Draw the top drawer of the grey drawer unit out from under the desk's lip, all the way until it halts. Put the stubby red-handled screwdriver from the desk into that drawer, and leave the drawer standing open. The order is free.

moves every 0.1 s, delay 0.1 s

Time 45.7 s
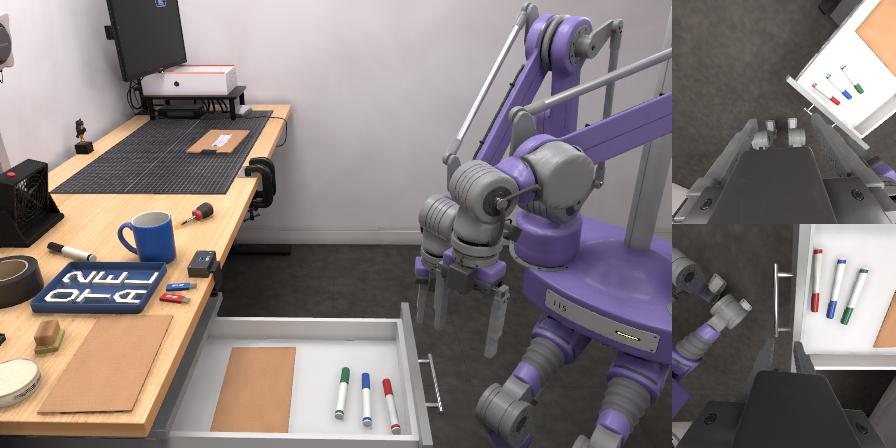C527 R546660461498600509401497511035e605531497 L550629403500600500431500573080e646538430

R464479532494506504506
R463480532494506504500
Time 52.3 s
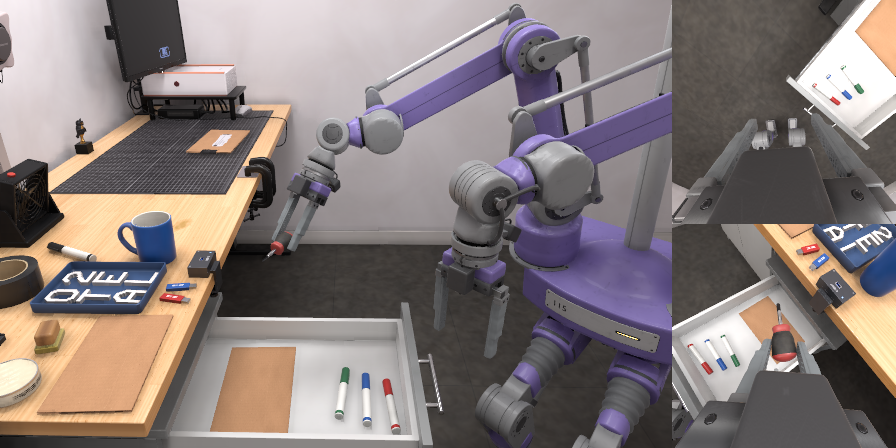C527 R474629477457582461426493567037e593534501 L550629403500600500431500573080e646538430

R519536467
R516539469500498500500
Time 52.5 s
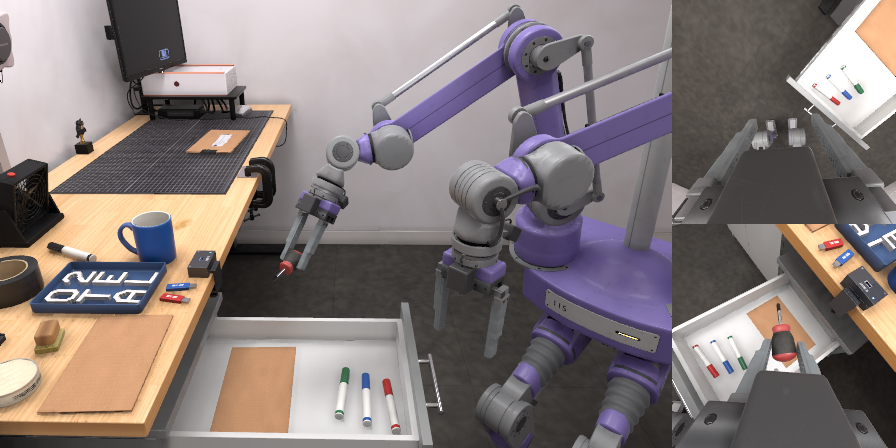C527 R479636470458582461425492565037e593534500 L550629403500600500431500573080e646538430

R513541471500497499500
R511543473500497499500
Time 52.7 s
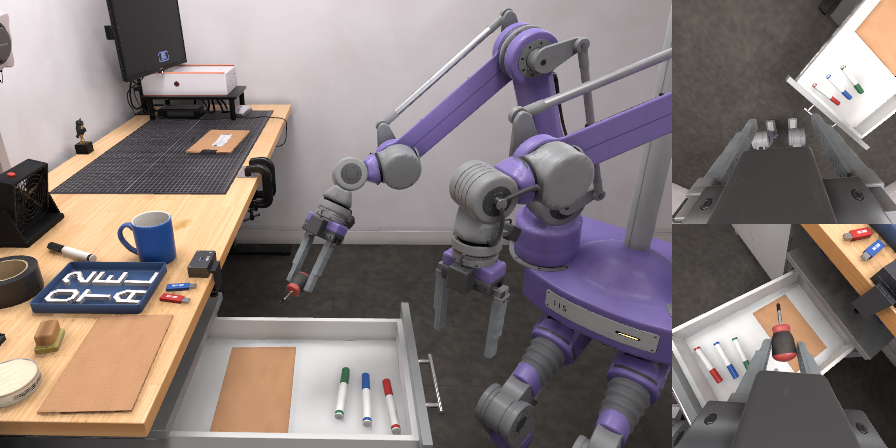C527 R482645463458582460424492564037e591535498 L550629403500600500431500573080e646538430

R509544474500498500500
R508544474500498500500
